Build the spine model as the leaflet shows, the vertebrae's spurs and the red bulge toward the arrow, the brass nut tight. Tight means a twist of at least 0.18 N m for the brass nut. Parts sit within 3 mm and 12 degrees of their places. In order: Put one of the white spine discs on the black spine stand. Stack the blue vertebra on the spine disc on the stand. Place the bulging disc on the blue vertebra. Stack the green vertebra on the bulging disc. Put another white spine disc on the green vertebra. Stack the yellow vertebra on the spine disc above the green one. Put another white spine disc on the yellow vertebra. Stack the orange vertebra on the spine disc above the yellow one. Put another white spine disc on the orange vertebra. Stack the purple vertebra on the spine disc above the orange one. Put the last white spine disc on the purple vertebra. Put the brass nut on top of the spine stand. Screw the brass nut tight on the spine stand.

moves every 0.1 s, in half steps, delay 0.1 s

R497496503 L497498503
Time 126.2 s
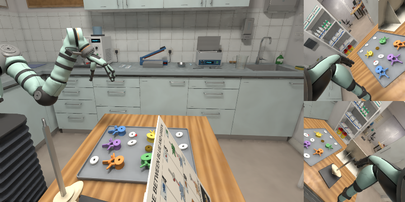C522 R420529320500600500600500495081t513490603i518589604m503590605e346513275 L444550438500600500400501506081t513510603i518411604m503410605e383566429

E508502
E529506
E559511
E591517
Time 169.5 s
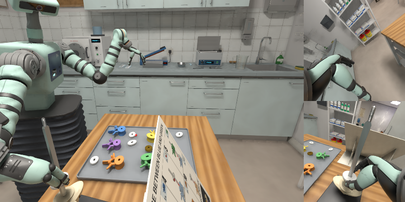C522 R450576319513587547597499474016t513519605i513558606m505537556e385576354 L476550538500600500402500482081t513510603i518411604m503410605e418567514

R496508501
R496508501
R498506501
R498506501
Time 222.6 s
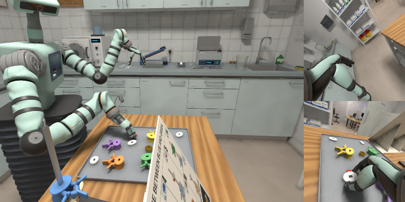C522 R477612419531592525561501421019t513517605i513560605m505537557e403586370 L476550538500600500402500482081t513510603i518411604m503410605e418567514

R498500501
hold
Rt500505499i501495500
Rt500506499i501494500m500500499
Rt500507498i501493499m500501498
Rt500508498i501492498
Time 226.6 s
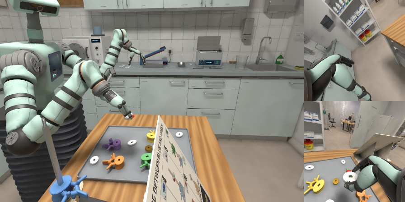C522 R478570386539587529557502418020t512516605i513560605m505537557e399579360 L476550538500600500402500482081t513510603i518411604m503410605e418567514

R490466435
R487462434500502497500
R484460437500504500500e486486485
R482458438t500505499i501495499e491484485
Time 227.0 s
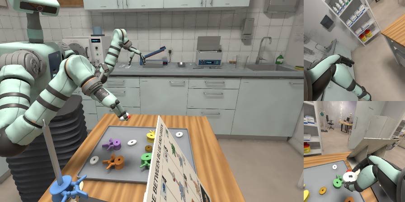C522 R476563371541586529556502417020t512516605i513560605m505537557e395575356 L476550538500600500402500482081t513510603i518411604m503410605e418567514

R479458440t500506499i501494499
R476458443t500504499i501496499
R473454442497502500500t500505499i500495499
R472452444497502502500t500506499i500494499m500500499
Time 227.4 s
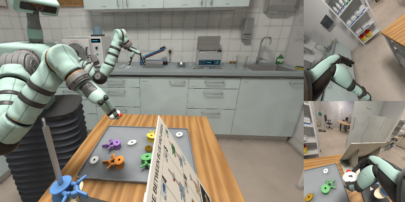C522 R471554357541587528555501417020t512516604i513559605m505537557e391570351 L476550538500600500402500482081t513510603i518411604m503410605e418567514

R471452446t501508499i501493499
R469450450497500502500i501492499m500500498e494470482
R469450450495500504500t500507499i501493499e495468484
R468450449t500508498i501492498m500500498e491464482
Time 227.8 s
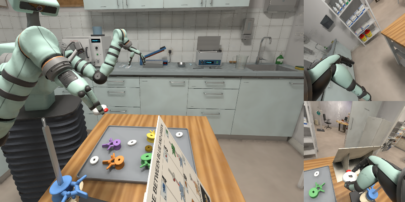C522 R465544345539588527555501417019t513517604i513559606m505537555e389563347 L476550538500600500402500482081t513510603i518411604m503410605e418567514

R467450450498500504500t500509499i501491498e489464483
R465452451496500505500m500501498e491464485
R464452450495502504500t500510498e492466486
R462456448495502504500
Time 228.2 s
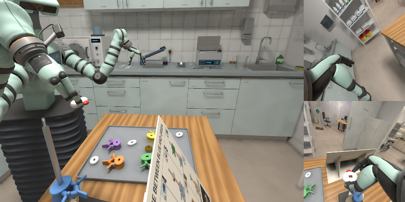C522 R458534333536590525555501417019t512517605i513559605m505538553e386555343 L476550538500600500402500482081t513510603i518411604m503410605e418567514

R463460445496500505500e482464486
R464466447e479468489
R468490459497500502500e488494497
R476516473e496522505
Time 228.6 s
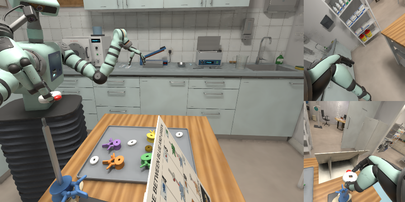C522 R451529322534591524556501417019t512517604i513559605m505538553e382549341 L476550538500600500402500482081t513510603i518411604m503410605e418567514

R486524485e499532508
R491520495t501508499i501493498e501526507
R494510499t501507499
Rt500503500i500496500m500499501
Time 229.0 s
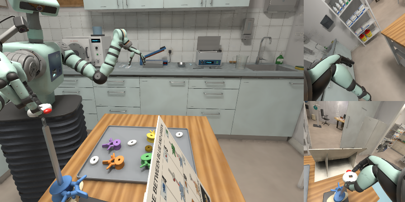C522 R449534319534591523555501417019t513517604i513559605m505538553e382554342 L476551538500600500402500482081t513510603i518411604m503410605e418567514

Rm500499502
Rm500499503
R497498502i501496499
R498498501500498500500
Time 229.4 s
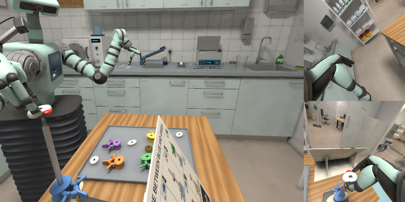C522 R449534320533591523555501417020t512516605i513559606m505537555e382554342 L476550538500600500402500482081t513510603i518411604m503410605e418567514

R498500501500494500500
R498500501500494500500
R498500501500494500500
R497502502
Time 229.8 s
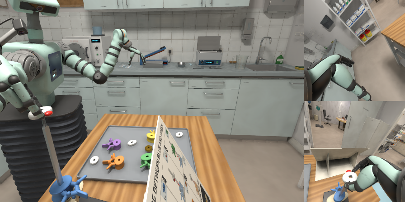C522 R449535319532591525559501419020t512516605i513559605m505537556e383555343 L476550538500600500402500482081t513510603i518411604m503410605e418567514

R496502501
R496502501
R497502502
R497502502
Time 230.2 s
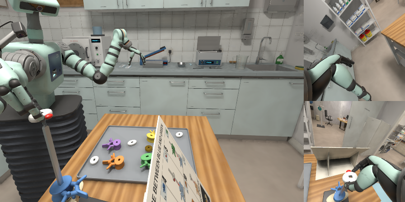C522 R449536319532591525559501419020t512516605i513559605m505537556e383556343 L476550538500600500402500482081t513510603i518411604m503410605e418567514

R497502502
R497502502
R497504502
R498494501t501506499i500495499m500500501
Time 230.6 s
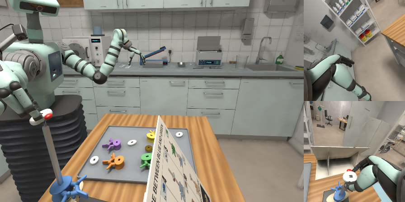C522 R449537319532591525559501419019t512517605i513560605m505537556e382557343 L476550538500600500402500482081t513510603i518411604m503410605e418567514

hold
R497494502t501507499i500494499m500501500
Rm500500499
Rt500506499
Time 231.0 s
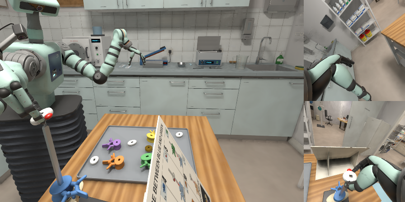C522 R449536319532591525559501419019t513517605i512559605m505537556e382557343 L476550538500600500402500482081t513510603i518411604m503410605e418567514

R497496502
R498496504497498502500t500504499i501495499
R498496504493498508500m500500501
R500494503491498512500
R501494504490496513500
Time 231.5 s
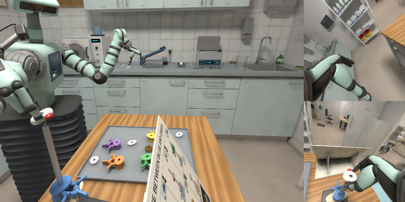C522 R449537319528593522560501420019t513517604i513559605m505537556e382554342 L476550538500600500402500482081t513510603i518411604m503410605e418567514

R499494506490496513500
R499494506490496513500
R499496506490496513500e495478494
R501494504490496513500
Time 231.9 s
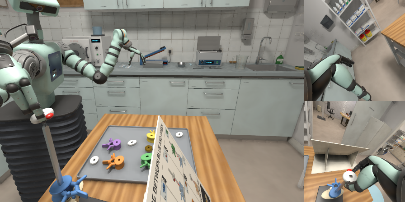C522 R450536320518597516562501422019t513517604i513559605m505537556e381550341 L476550538500600500402500482081t513510603i518411604m503410605e418567514

R500494503491498512500e492474493
hold
hold
R497496502
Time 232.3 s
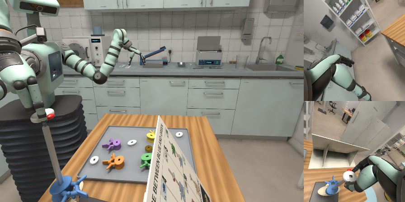C522 R450536320511599511563502423019t513517604i513559605m505537556e380546340 L476550538500600500402500482081t513510603i518411604m503410605e418567514

hold
hold
R496496505
hold
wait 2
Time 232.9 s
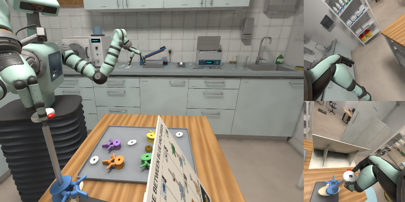C522 R450536320511599511563502422019t513517604i513559605m505537556e380546340 L476550538500600500402500482081t513510603i518411604m503410605e418567514

R496496501500498500500
R497496500
R497496500500496500500
R497496500
R496498501499498498500
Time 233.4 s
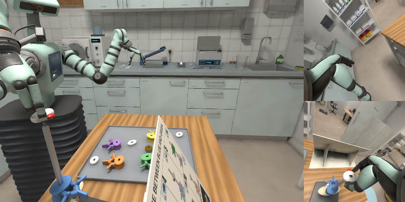C522 R450536320511599512565502424019t513517604i513559605m505537556e380546340 L476550538500600500402500482081t513510603i518411604m503410605e418567514

hold
hold
R497498502
hold
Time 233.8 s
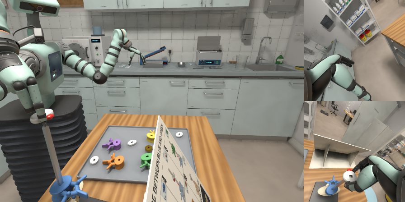C522 R449536320511599511565501424019t513517604i513559605m505537556e380547340 L476550538500600500402500482081t513510603i518411604m503410605e418567514

hold
R497498502
hold
R497500502
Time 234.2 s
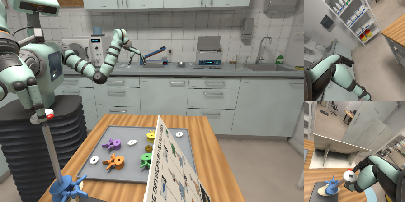C522 R449537320511599511565501424019t513517604i513559605m505537556e380547340 L476550538500600500402500482081t513510603i518411604m503410605e418567514

R497496502
hold
hold
hold
